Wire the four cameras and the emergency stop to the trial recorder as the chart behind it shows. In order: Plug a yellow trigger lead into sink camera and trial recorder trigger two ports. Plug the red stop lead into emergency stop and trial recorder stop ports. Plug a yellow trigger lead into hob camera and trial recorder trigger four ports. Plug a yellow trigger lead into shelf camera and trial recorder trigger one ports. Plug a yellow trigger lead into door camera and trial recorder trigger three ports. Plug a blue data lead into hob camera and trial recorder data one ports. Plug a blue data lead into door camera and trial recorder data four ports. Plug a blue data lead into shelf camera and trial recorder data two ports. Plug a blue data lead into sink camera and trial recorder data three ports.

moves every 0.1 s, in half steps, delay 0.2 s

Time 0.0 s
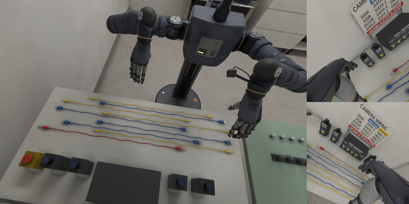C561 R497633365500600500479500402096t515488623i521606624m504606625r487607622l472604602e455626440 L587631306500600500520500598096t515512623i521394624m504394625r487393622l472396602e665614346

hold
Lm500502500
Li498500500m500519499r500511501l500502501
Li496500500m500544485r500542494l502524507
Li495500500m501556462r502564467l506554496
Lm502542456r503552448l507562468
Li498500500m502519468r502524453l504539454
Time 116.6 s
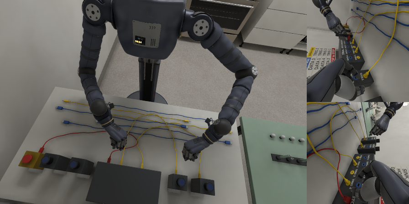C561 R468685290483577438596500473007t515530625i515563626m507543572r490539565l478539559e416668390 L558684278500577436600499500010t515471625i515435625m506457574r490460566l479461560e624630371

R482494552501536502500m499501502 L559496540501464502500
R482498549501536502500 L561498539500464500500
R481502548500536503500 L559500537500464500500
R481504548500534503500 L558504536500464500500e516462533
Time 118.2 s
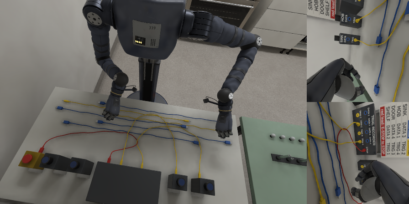C561 R448689332438577484525500403008t515530625i515563626m506544575r490540566l478539559e430677426 L611689311556577468549500587010t515470625i515435625m506457574r490460566l479461560e634621411

R481534535501534502500e503498510 L550534525499466498500
R482538529501532502500 L544538521500468497500
R487538523500524500500 L533540517502478499500
R491538515 L521538511500490500500
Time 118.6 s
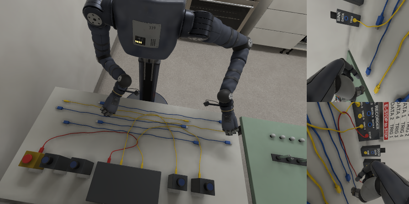C561 R444695341436577501498499400008t515530625i515563626m506544575r490540566l478539559e431676429 L624695317562577484524500597010t515470625i515435625m506457574r490460566l479461560e629630418

R495528506 L509526505
R498512504 L502510503
R498502501
hold
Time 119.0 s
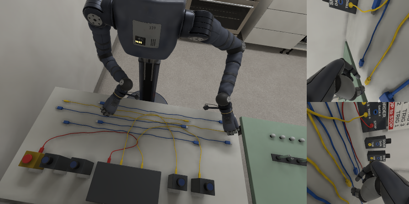C561 R442703345436576508487499401008t515530625i515563626m506544575r490540566l478539559e432676433 L629703320564577491514500599010t515470625i515435625m506457574r490460566l479461560e625636419

hold
R500506500 L502508499500498500500
R499516498 L502520499
R499522498 L500526500500498500500
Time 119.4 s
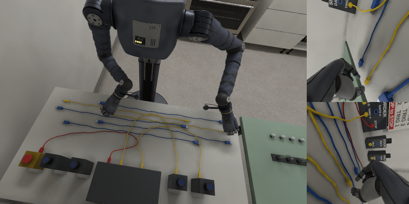C561 R442703345436577508487499401008t515530625i515563626m506544575r490540566l478539559e432676433 L629703320564577491514500599010t515470625i515435625m506457574r490460566l479461560e625636419

R500522500 L500528500
R501518504 L500520500
R501514507
R501510507
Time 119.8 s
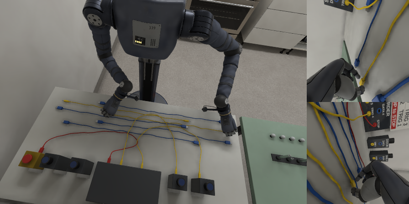C561 R442708345436576508487500401008t515530625i515563626m506544575r490540566l478539559e432676433 L629709320564576492513500599009t515470625i515435625m506457574r490460566l479461560e623640419

hold
L500504500i500501500
Ri500498500
Rt501501500i500497500 Lt502498499
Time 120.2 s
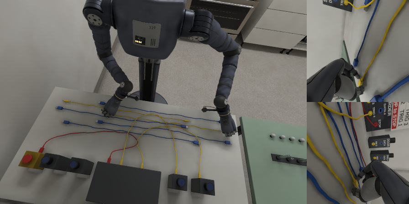C561 R442709346436576507488499401007t514531624i515564626m506544575r490540566l478539559e432675434 L629709320564576491513500599009t514470625i515435625m506457574r490460566l479461560e623640419

Rt501505500i501493500 Lt501494500i500505500
hold
Rt501505500i501491499 Li501505500
Rt500505500i501490499 Lt501495500i501507500
R500506503t500505500i501489499 Lt501494500i501507500
Rt500501499i501493498 Li501508499
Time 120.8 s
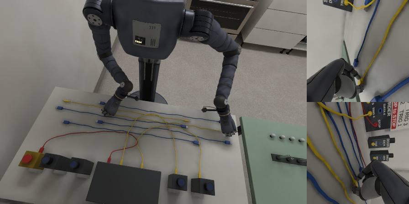C561 R442709346436576507488498401001t515536625i515561627m506544575r490540566l478539559e432675434 L629709320564576491513500599003t514465625i515438626m506457574r490460566l479461560e623640419

Rt501507498i502488496m500500499r500500499l500501499 Lt500498499i501506498
Rt503513495i503484494m501500497r500500497l501501498 Lt501492497i502512496m500500499r500500499l500500499
Rt503519493i503483493l501501497 Lt502486495i503517494m500500497r500500497l500500497
Ri503485493m500500497r500500497 Lt502483494i504519493l501500497
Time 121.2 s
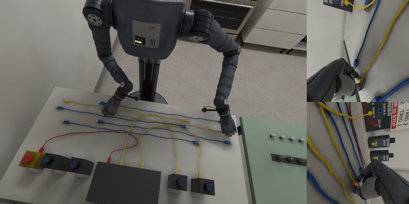C561 R442709346436576507488499401000t514535625i516556627m506544574r490540565l478539559e432675434 L629709320564576491513501599000t515463625i515440627m506457574r490460566l479461560e623640419

Rt503518494m500500497r500500497l501500498 Li503519493m500500497r500500497
Rm500500497r500500497l500500498 Lm500500497r500500497l501499497
Lm500500497
Rt503516494i503482493m500500497r500500497l500500498 Lm500500497r500500497
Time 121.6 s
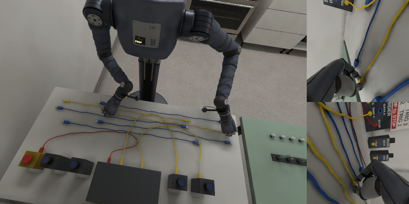C561 R442709346436576507488499401000t514537624i516558626m506544570r490540562l479540556e432675434 L629709320564576491513501599000t515462624i516441626m506456571r490460563l479461557e623640419

Lt502484494m500500497r500500497l500500498
Rt504518493i504480492m500500497r500501497l500501498 Lt502482493i504521492m500500497l500500498e494508505
Rt504519493m500500497l500501498 Lm500500497r500499497l500500498e478524514
Ri503479492m500500497 Lm500500497l500499498e466538521
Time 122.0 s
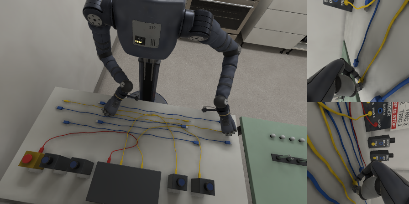C561 R442709346436576507488499401000t515537624i516558626m506544567r490540559l479540554e432675434 L629709320564576491513501599000t515462624i516441626m506456567r490460559l479460554e622641420

Rt502518493i500478491m500500497r500501499l500501498 Lt502482493m500500497e462542522
R504508502504500499500 L498502501e465536520
R499486498 L497482502t503482493i502522491m500499498r500499499l500499499
R496460495m500501499r499501499 L493456501
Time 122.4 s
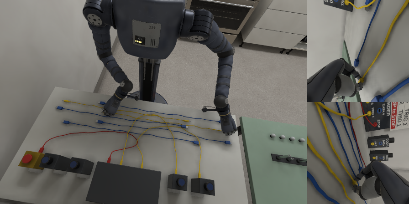C561 R442708346436576507488499401000t514538624i516558626m507544563r490541557l478541551e432676434 L629708320564576491513501599000t515461624i518441626m506456564r490459557l478459551e615649424

R494432492t503515495i503481493e498502481 L488424497500502500500t504485494i500519492
R491416489500496500500t502509497i502486495r499501499e495502474 L479408496500504500500t504490497i497513495r499499499
R487408483500490500500t501507498i500488496e488502469 L465404491500510500500t505491497i498512496
R481408479500484500500i499489496 L453406488500514500500t505487496i501513496
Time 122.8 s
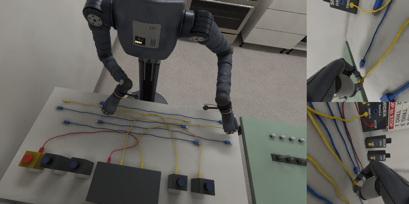C561 R441698345436576508488500401000t514538624i519557627m507545562r490542556l478542551e432676431 L627696320564577491514500599000t514462624i518442626m506455562r490458556l478458551e619643424

R475410474500478500500t501509497 L441412485502518499500t503485495i503514495r500499500
R468412469500474500500m500500501 L432418484502522499500t501483494i502516494
R465418464500470500500 L425428482500524500500t501482493i503518493
R462428461501468502500t502512497i502488496 L418436480500526500500t501480492i503520492
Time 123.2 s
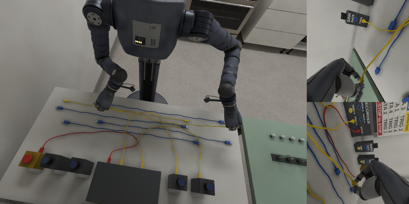C561 R437678339436577498502499400000t513536624i516556626m507545562r489543556l478542551e426676422 L616677317562576483526500597000t517463625i516442626m506455562r490457556l478458551e626635420

R461442459501466502500t502514496i502486495 L413444476500528500500t501483493i503517493e528466438
R461452459500466500500t502516495i502484494 L409450474501530502500t501485494i503515494e523468429
R462462461499466498500t502517494i502482493 L406460474501530502500t501483494i503517494e516476422
R463470463499466498500t503519493i503480492 L404466474500532500500t501481493i503519493e512474417
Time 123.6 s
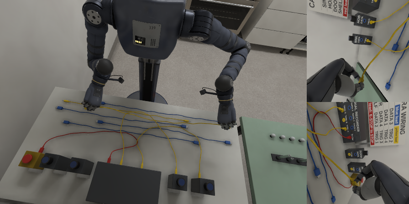C561 R430664331437576485523500403000t513536624i517557626m507545563r489543556l478542551e418674414 L600664312559576473542500591000t517462624i516442626m506455562r490457556l478458551e630631411

R465480464500466500500t503520492i504479491 L404474474498534501500i503520492e503478419
R465486464500466500500 L405480472500534503500e491502426
R466494466502466499500t503519493i503480491 L407488471501536502500e474534431
R467500467500466497500 L404494468501538502500e464552437
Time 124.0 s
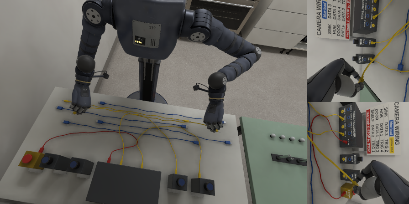C561 R421657321444576468550500413000t512537624i516556626m507545563r489543556l478542551e403667411 L576656305549576458565500576000t517462624i516442626m506455562r490457556l478458551e631626389

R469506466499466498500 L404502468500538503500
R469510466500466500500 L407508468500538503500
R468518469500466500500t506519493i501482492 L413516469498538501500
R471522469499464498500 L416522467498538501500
